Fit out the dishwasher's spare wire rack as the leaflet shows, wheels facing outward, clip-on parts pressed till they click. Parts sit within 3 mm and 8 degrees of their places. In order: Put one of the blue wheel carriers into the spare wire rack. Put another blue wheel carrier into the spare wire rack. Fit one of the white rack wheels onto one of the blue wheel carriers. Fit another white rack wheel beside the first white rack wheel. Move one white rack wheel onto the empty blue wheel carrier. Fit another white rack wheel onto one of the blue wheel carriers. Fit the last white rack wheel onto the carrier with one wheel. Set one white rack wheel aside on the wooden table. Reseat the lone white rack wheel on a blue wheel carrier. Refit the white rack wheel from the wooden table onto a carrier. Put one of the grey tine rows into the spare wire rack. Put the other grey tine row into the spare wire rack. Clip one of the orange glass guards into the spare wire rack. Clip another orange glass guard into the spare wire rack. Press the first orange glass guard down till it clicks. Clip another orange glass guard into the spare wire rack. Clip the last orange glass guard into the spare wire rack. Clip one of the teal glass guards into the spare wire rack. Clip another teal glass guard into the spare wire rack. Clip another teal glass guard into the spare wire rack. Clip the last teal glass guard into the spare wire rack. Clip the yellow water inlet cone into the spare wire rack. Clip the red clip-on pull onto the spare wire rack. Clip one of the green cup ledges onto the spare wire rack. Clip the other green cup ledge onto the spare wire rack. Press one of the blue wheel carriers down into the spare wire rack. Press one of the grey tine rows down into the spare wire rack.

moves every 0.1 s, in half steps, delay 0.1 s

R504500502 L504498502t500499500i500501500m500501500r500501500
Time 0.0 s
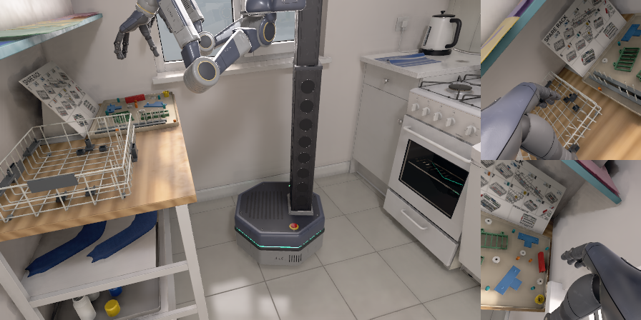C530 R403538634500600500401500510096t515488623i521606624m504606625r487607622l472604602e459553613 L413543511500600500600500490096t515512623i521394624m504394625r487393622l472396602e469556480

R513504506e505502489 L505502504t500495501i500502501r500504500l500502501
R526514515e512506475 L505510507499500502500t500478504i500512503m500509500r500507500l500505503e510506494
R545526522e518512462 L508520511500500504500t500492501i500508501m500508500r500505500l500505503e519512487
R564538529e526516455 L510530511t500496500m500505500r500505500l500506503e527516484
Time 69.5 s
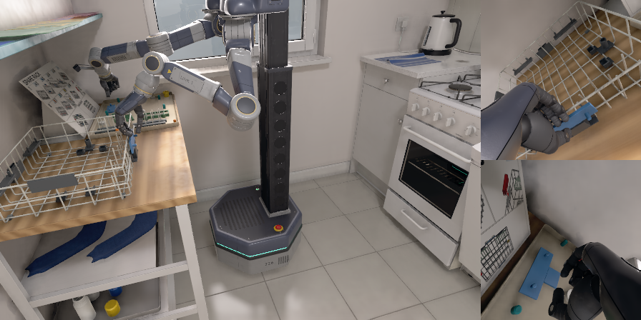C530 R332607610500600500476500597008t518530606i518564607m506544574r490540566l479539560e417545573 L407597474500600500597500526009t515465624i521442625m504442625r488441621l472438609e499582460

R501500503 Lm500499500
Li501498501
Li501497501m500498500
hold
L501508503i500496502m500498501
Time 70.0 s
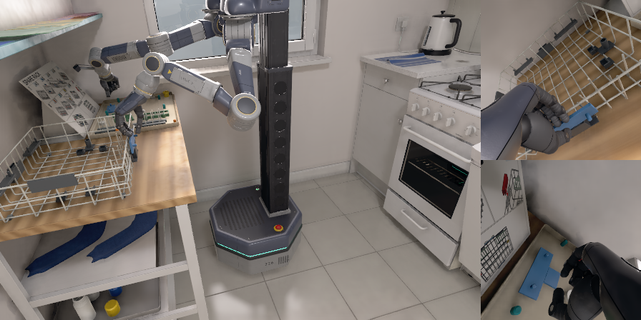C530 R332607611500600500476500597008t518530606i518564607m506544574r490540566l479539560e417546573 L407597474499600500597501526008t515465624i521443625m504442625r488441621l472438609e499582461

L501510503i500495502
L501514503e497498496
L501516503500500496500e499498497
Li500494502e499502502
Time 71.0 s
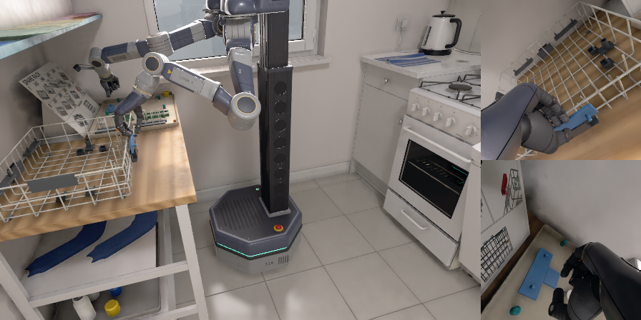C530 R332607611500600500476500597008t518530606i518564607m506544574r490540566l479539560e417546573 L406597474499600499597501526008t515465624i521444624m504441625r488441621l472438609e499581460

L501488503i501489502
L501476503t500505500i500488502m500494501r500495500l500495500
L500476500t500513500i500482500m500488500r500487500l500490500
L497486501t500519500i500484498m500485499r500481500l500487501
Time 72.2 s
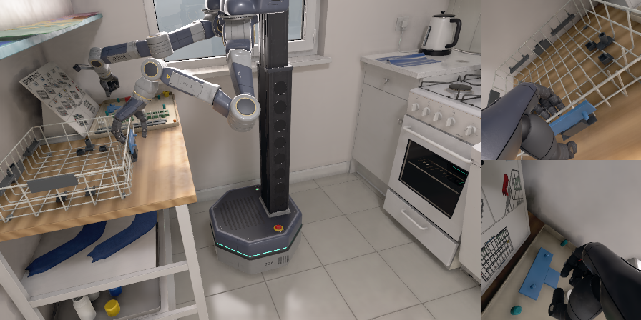C530 R332607611500600500476500597008t518530606i518564607m506544574r490540566l479539560e417546573 L405602474501600500597499526051t515486624i521420625m504421625r488420621l472418609e499583461

hold
hold
L507498503
L514498507
L522500509
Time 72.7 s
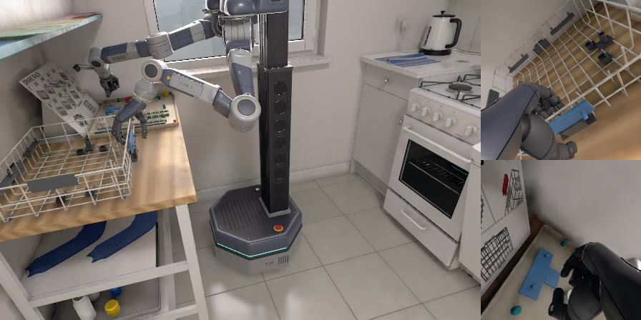C530 R332607611500600500476500597008t518530606i518564607m506544574r490540566l479539560e417546573 L406603474501600500597499526051t515486624i521420625m504421625r488420621l472418609e500583462

L527500509
L531500510
L532498511l500506501
L537498511i499504501m501502500l499508502
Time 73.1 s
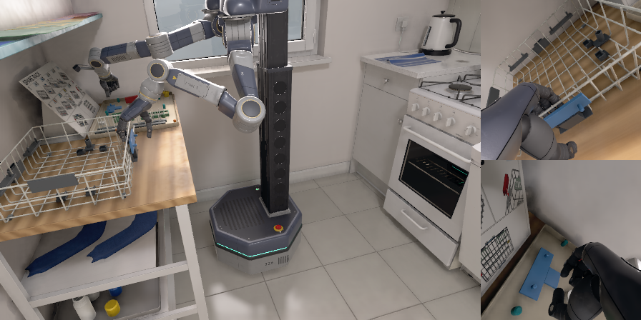C530 R332608611500600500477500597008t518530606i518564607m506544574r490540566l479539560e417546573 L410603475501600499597500525053t515486624i522417625m504420625r488419621l473410607e504585463

L540500510i499506501r500503500l499509502e527506509
L535500510i499508501l498511502
L528500507i500509500l498512502
L520500505i500509500m501502500r499503500l498513502
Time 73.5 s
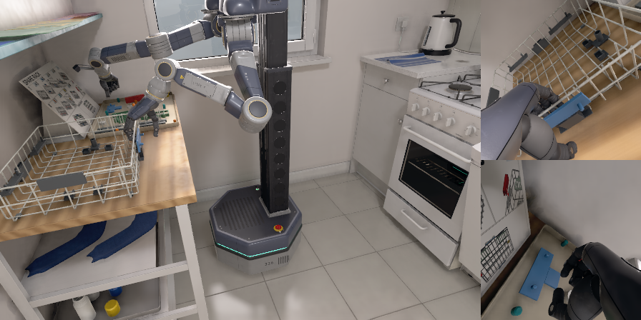C530 R332608611500600500477500597008t518530606i518564607m506544574r490540566l479539560e417545572 L415603476501600499597500525053t515486624i521416626m504420626r488418622l473411608e509586465

Li500509499r499503500l498513502
Ll498514502
Li500507499l498514502
Ll498514502
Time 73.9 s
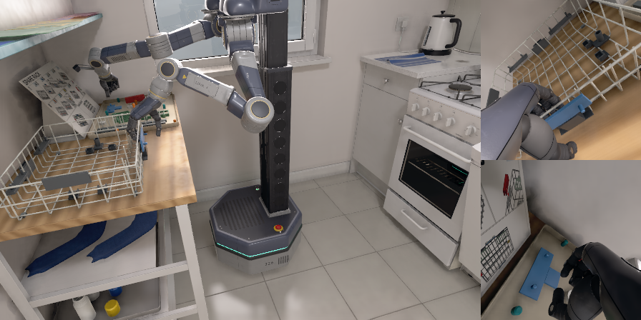C530 R332608611500600500476500597008t518530606i518564607m506544574r490540566l479539560e417546572 L417603477501600499597499525049t515486624i521421625m504423625r487421622l473415609e510586466

L507500503m500498500r501499500l498514501
Lr501498500l498514501
Li499501500m500497500l498513501
L510500503r500499500l497513501
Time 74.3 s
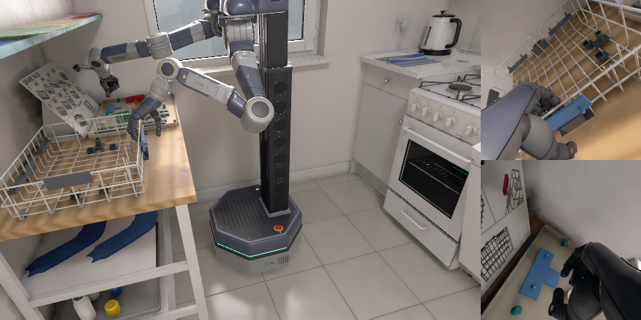C530 R332608610500600500476500597008t518530606i518564607m506544574r490540566l479539560e417546572 L417603477501600499597499525047t515486624i521425625m504423625r488421622l472418609e510586466

L518500504i500499500m501497500
L528500507m501497500l498513500
L540498513i500499500
L548498516m500499500l501513500
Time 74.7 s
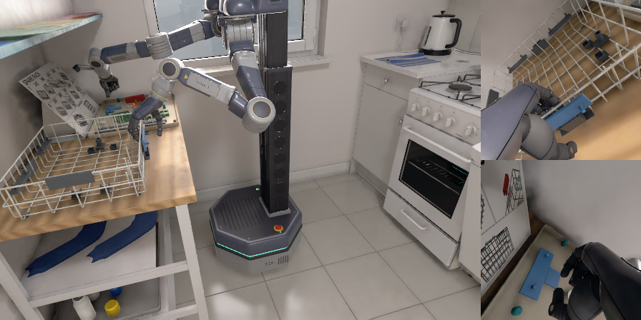C530 R332608611500600500477500597008t518530606i518564607m506544574r490540566l479539560e417546572 L419603477501600499597499524050t515486624i521422625m504420625r488420622l468418610e512587467

L552498516m500501500
L552498516l502514500
L551498514e541506526
L551498514500496500500m499501500l503514500e543502525
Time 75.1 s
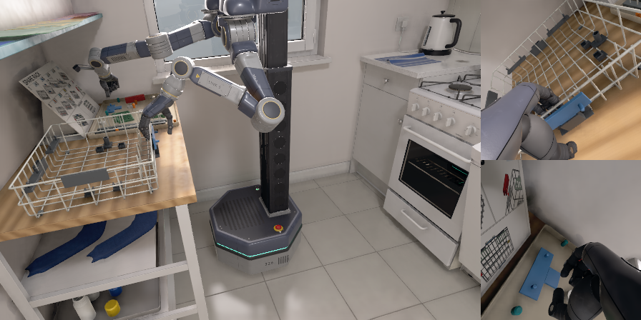C530 R332608611500600500476500597008t518530606i518564607m506544574r490540566l479539560e417546572 L427602480501600500597499524051t515486624i521421625m504420625r488420622l467419610e520589472

L548498512l503513500e541500522
L541496511i500501501e552454479
L540496510l504513500e566388427
L539498507e561346410
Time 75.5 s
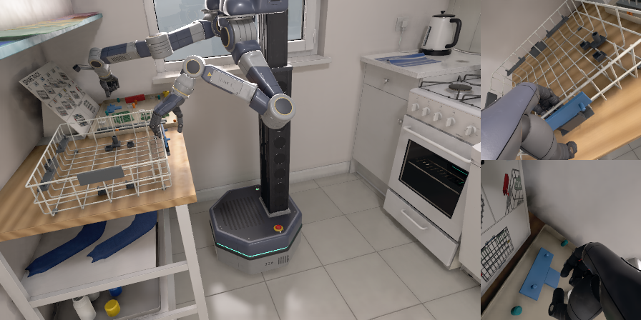C530 R332608611500600500476500597008t518530606i518564607m506544574r490540566l479539560e417545573 L435602482500600500597500524050t515486624i521421625m504421625r488420622l467420610e530585473

L539500507l504513500e545348430
L539502507i499504499e530368457
L538502509l504513500e521388475
L535504510i499506499e511414486
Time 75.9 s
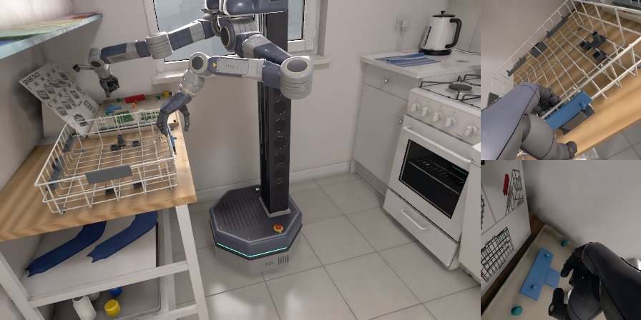C530 R332608610500600500477500597008t518530606i518564607m506544574r490540566l479539560e417545573 L441602483500600499597500524052t515486624i522418626m503421625r488419622l469420609e540554458

Le507456495
L517504506i499507499l503514501
Lr500502500
Li499507499
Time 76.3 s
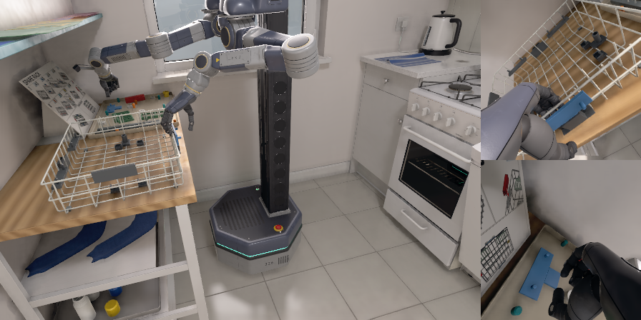C530 R332607610500600500476500597008t518530606i518564607m506544574r490540566l479539560e417545572 L444602483500600498597500524051t515486624i522419625m503421625r488419622l469420609e541542456

Li499506500l503512500
L509502504t500499500i499503500r500503500l505505500
L504496502r500500499l504504500
L496486500t500497500i499501500m501503500r500501500l504501499
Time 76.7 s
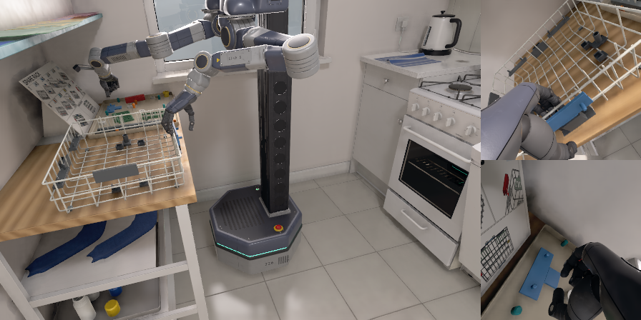C530 R332608611500600500476500597008t518530606i518564607m506544574r490540566l479539560e417545573 L444602483500600498597500525050t515486624i521421625m503421625r488421622l470421610e541542456

L493464501t500496500i499503500m501501500l503499499
L493446501t500492499i499505500m500502500r500501500l501498500
L492440507500504500500t501488498i500509499m500504499r500502499l500501500
L489444514499510502500t501491498m500504499r500502500l500501500
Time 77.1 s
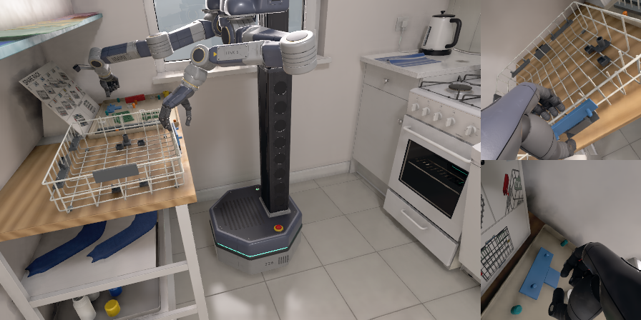C530 R332607610500600500476500597008t518530606i518564607m506544574r490540566l479539560e417545573 L443595483501600500597499526044t515481624i521423625m504422625r488421622l473420609e538538454

L480452524501516503500t501491498i500507499m500505499l500499500
L472458531502522501500t499502502i500503501m500504501r500505500l500504500e457466479
L468460534500526500500t499504502m500503501r500505500
L470462534499524502500t499503502i500501501m500504501r500505500l500504500
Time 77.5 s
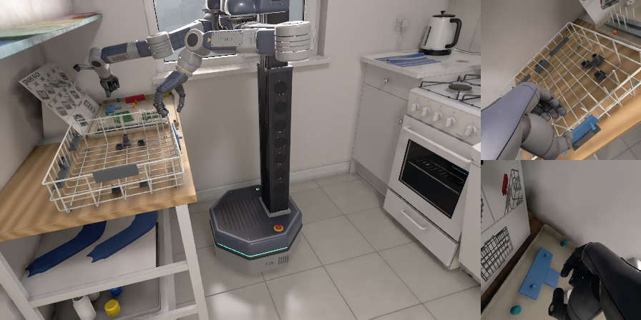C530 R332607610500600500476500597008t518530606i518564607m506544574r490540566l479539560e417546573 L438585488500600500599500514027t516471623i521431625m504427625r488424622l472422609e532530450

L477468529499520502500t500499500i500502500m500501500r500505500l500504500
L485476522500514500500t500493499i500505499m500502499
L492488512502508501500t499500500i500500499m500502500r500502500l500503500
Lt500502500i500499500
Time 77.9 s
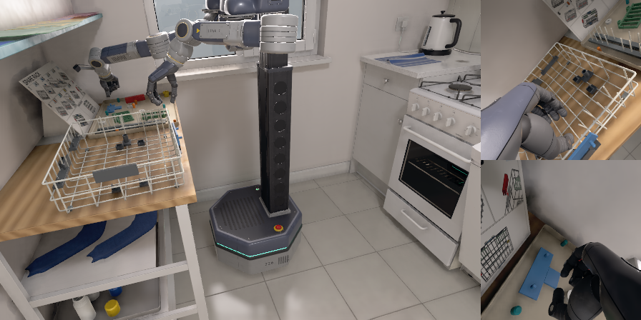C530 R332607611500600500476500597008t518530606i518564607m506544574r490540566l479539560e417545573 L433578493500600499600500499027t515473624i521433625m504430625r488431622l472428609e524526447

hold
hold
hold
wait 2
L504500502
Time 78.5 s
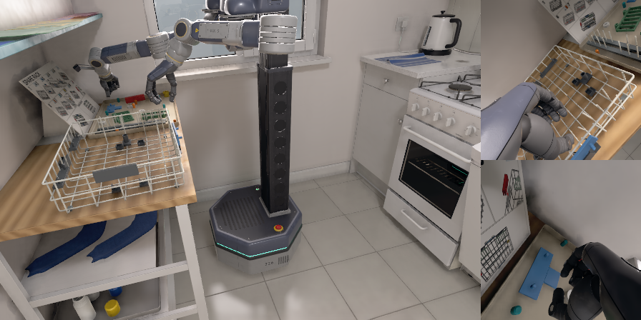C530 R332607611500600500476500597008t518530606i518564607m506544574r490540566l479539560e417545573 L432578494500600500600500498028t515475624i521432625m504432626r488431622l472429609e524526447

hold
hold
hold
R501502503 L493494510500506504500
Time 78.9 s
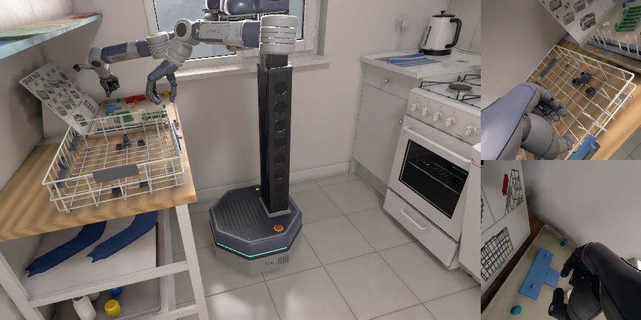C530 R332607610500600500476500597008t518530606i518564607m506544574r490540566l479539560e417545573 L433578493500600500600500498028t515475624i521432625m504432626r488431622l472429609e524527447

R501504503 L486488520503512508500t500501500r500501500l500501500
R499506502 L476484531505518513500t500496499i500502499m500502499
R499506502 L468480538507524519500t500498500i500501500m500501500r500501500l500501500e481522493
R499508502 L463478540508526520500t500497500i500502500m500501500
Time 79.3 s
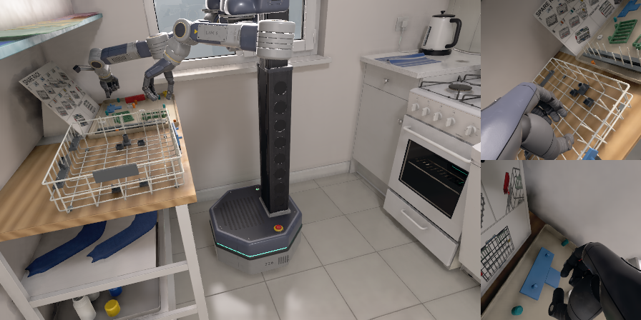C530 R332609610500600500476500597008t518530606i518564607m506544574r490540566l479539560e416546573 L428576498492600503599508487026t515473624i521433625m504433625r488432622l472430609e522529446

R499510502 L462478537508526520500t500500501r500501500l500501500
R499510502 L461478539508526520500t500498500m500501500
R499508502 L463478540508526520500t500500501r500501500l500502500
R499508502 L463478540506526520500t500496499i500502500m500502500r500501500
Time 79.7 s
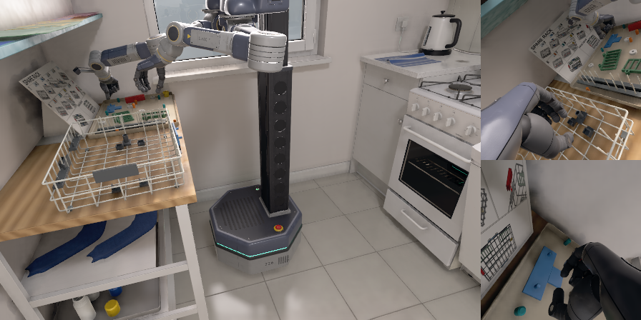C530 R331611610500600500476500597008t518530606i518564607m506544574r490540566l479539560e416547574 L419571507480597512592523469023t515472624i521434625m504434625r488433622l472431609e516535445

R499510502500498500500 L463480540506526520500t499500500i500499500m500501500r500501500
R499508502 L464480538508526520500i500501500r500501500e459532498
R499508502 L464478538508526520500t500501500i500499500r500501500l500501500e458534500
R499506502 L461476539508526520500t501496499i500503499m500501499e450538503
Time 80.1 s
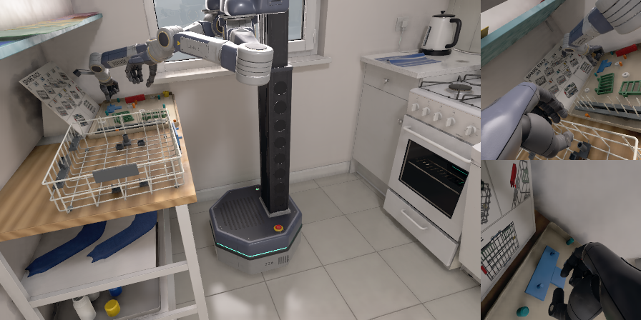C530 R330613610500600501476499597008t518530606i518564607m506544574r490540566l479539560e415549575 L410566515469592522580538453021t515471624i521435625m504435625r488434621l472432609e508543444

R499508502 L462478542508526520500t500501500i500499500m499500500e448544506
R499510502 L461486539512526517500t500496499i500502500m500501500e446552512
R499508502 L458490536513526515500t501492498i500504499m500502499
R499508502 L455496534514528511500t501487497i500506499m501504499
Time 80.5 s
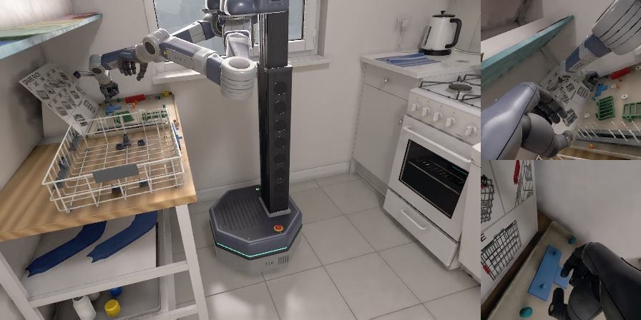C530 R330615610500600501476499597008t518530606i518564607m506544574r490540566l479539560e415549577 L401562524463586536563552442018t515469623i521436625m504435625r488435621l472433609e497552445

R499506502 L452498535515528510500t500504502i500499501m500499501
R501508503 L451500537517528510500t499509502m500498501
R501508503 L453500537517526510500i500496501
R499508502497498501500 L455500538515526510500
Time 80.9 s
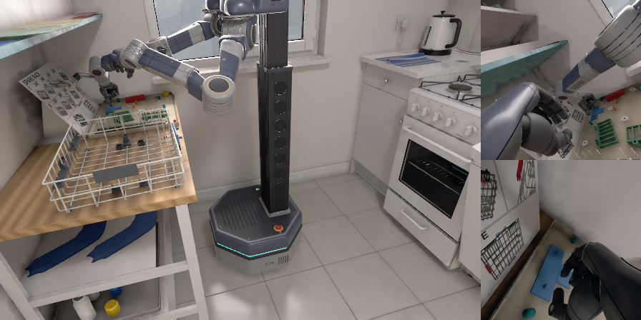C530 R329617610500600501476499597008t518530606i518564607m506544574r490540566l479539560e414550578 L390562532466577554546563438018t515469624i521437625m504436625r488435621l472433609e483565452

R499506502 L456498536514528511500
R501506503500500500500 L454500536517528510500e429520546
R499506502 L453502533517526510500e430510548
R500506500 L453500533515526510500
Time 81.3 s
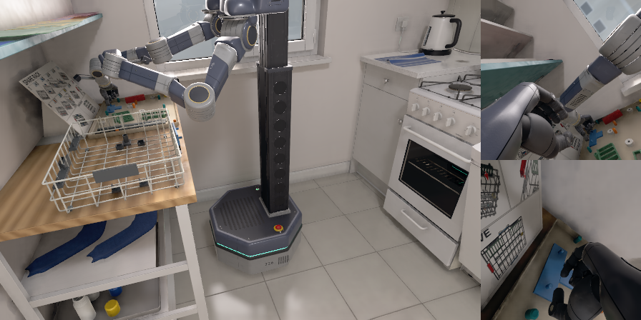C530 R329619610500600500475500597008t518530606i518564607m506544574r490540566l479539560e414551579 L380562540474568569528574438021t515471624i521435625m504435625r488435621l472433609e468572462

R500506500 L456500532515526510500
R502506501 L465500527514522509500
R503504504 L475498519508514506500
R504502502 L489498510504506502500
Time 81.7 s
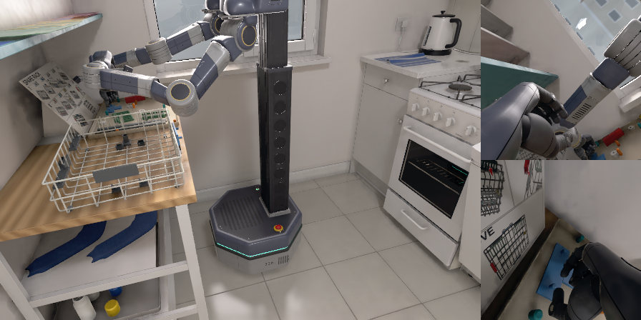C530 R328620610500600500475500597008t518530606i518564607m506544574r490540566l479539560e413552580 L371562546483558580512581443021t515471624i521435625m504435625r488435621l472433609e453572473

L498498504502502501500
L502498501
hold
hold
hold
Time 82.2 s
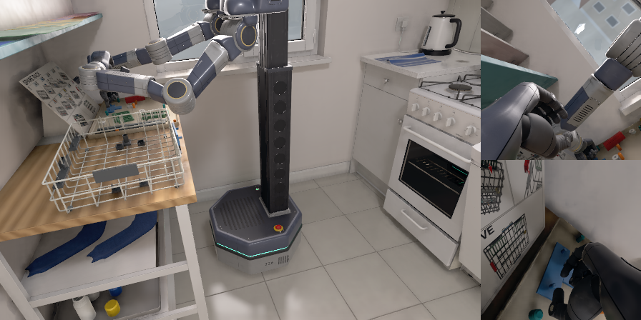C530 R328621610500600500475500597008t518530606i518564607m506544574r490540566l479539560e413552580 L370561547485557581511582444021t515471624i521435625m504435625r488435621l472433609e450571476

L503500499
R504496500
hold
hold
hold
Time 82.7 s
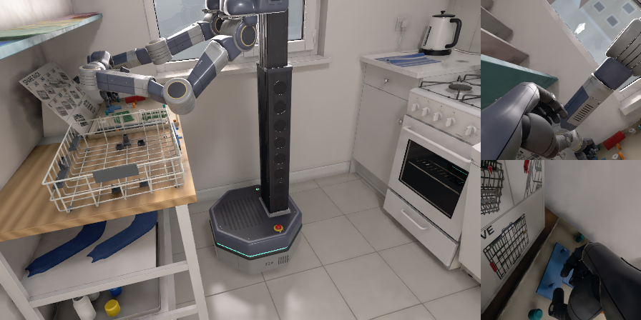C530 R328620610500600500475500597008t518530606i518564607m506544574r490540566l479539560e413552580 L370562547484557581511582444021t515471624i521435625m504435625r488435621l472433609e450571475

R503502504500492500500
R503506504500484500500
R504508502500476500500
R504508502500470500500
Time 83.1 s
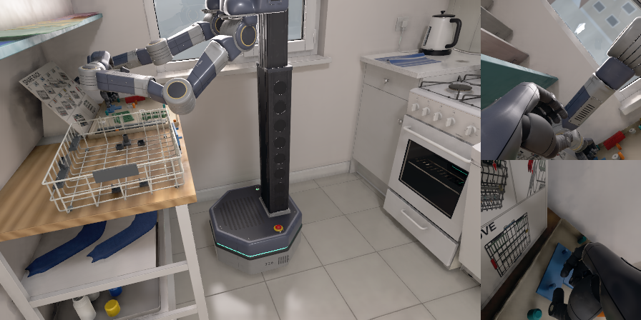C530 R328621610500600500469500595008t518530606i518564607m506544574r490540566l479539560e414553578 L370562547485557581511582444021t515471624i521435625m504435625r488435621l472433609e450571475

R504510502499470502500e514500480
R503514504499476502500
R502516501500488500500
R502518501500496500500
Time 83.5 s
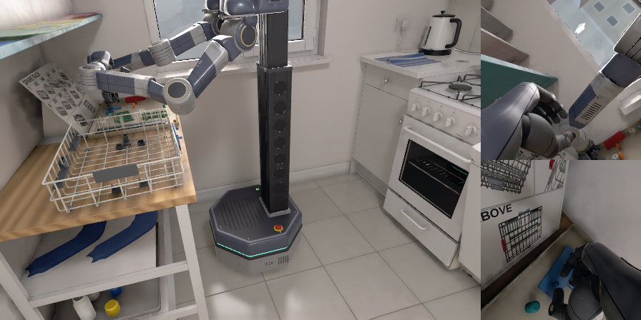C530 R328624611500600500450500587008t518530606i518564607m506544574r490540566l479539560e418553574 L370562547485557581511582444021t515471624i521435625m504435625r488435621l472433609e450571475

R502514501
R504510502
hold
hold
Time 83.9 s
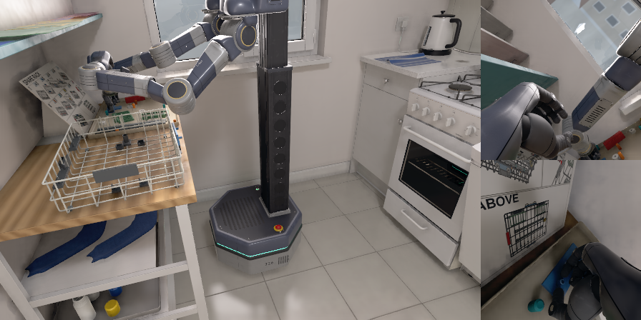C530 R328627610500600500449500586008t518530606i518564607m506544574r490540566l479539560e418555575 L370562547484557581511582444021t515471624i521435625m504435625r488435621l472433609e450571475

Ri499500501
hold
Rt500504500i500497501
Rt500505500i500496501
Ri501496501
Ri501496500
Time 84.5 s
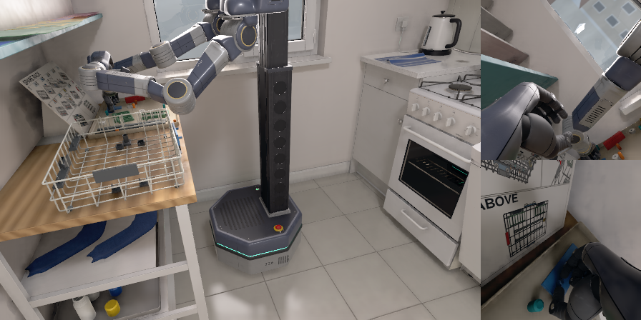C530 R328627611499600500449500586004t518533606i518561607m506544574r490540566l479539560e418555575 L370562547484557581511582444021t515471624i521435625m504435625r488435621l472433609e450571475

Rt500497500i501495500
hold
Ri500496501
Ri500496501
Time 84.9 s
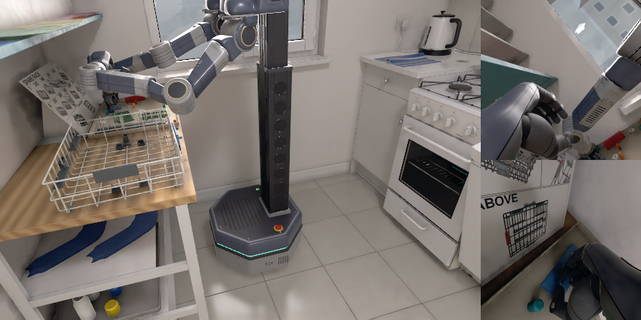C530 R328627611499600500449500586002t518532606i519556607m506544574r490540566l479539560e418555575 L370562547484557581511582444021t515471624i521435625m504435625r488435621l472433609e450571475

Ri500496501
Rt500504499i500498499m500500499l500500499
Rt501509496i501496496m500500497r500500497l500500497
Rt501512495i501493495l501500497
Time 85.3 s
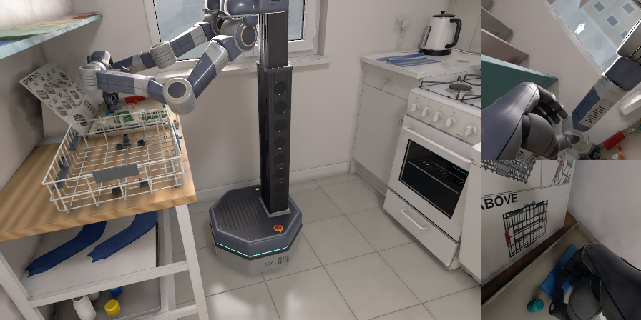C530 R328627611499600500449500586001t517532606i519551607m506544574r490540566l479539560e418555575 L370562547484557581511582444021t515471624i521435625m504435625r488435621l472433609e450571475

R504496502t501509495m500500497r500500497
R504488502t501510495i502490495m500500497r500500497l501501497
R504482502t501508496i502492496m500500497
R504478502t501505498i501495497m500500497r500500497l500500498
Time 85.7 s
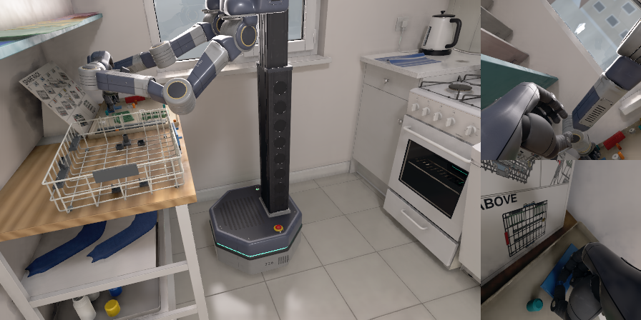C530 R328626611500600500449500586000t517535606i519552607m507544570r490540562l480539556e418555574 L370562547484557581511582444021t515471624i521435625m504435625r488435621l472433609e450571475

R502476501t500503498i500496497m500500497r500501497l500500498
R502474501t501503498m500500497l500500498
R502470501m500500497r500501497l500501498
R501466503m500500497e497478496
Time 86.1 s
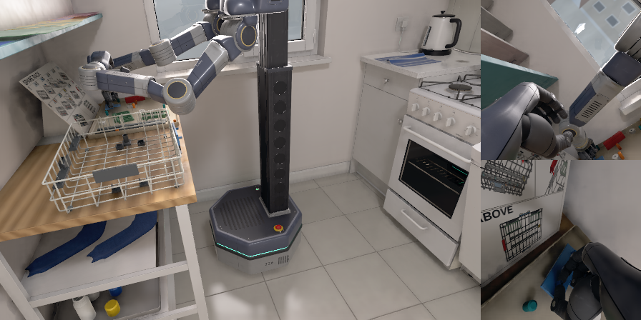C530 R328621611500600499449500586000t517535606i519553607m507544566r490541559l479540553e419552573 L370562547484557581511582444021t515471624i521435625m504435625r488435621l472433609e450571475

R502464501e495476496
R503466499m500501498r500501499l500501499
R504478502 L502498501
R504490502
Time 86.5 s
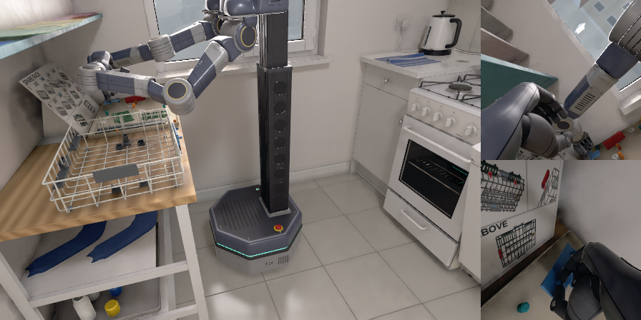C530 R328614610500600499449500586000t518535606i519553607m507544563r490542557l479541552e419548571 L370562547485557581511582444021t515471624i521435625m504435625r488435621l472433609e450571475

hold
hold
hold
Re500522509
Re504540511
